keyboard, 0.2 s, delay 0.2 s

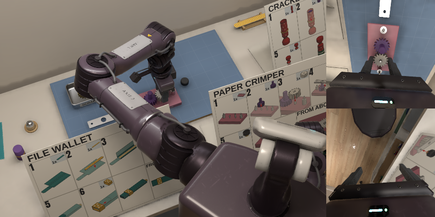R 343 1433 666, 0 100 0, -79 0 61, 110. L -35 1488 971, 0 100 0, -37 0 93, 42. Base. Camera 2345, -2 85 52, 100 2 0

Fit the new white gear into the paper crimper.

L> s1 q1 z14
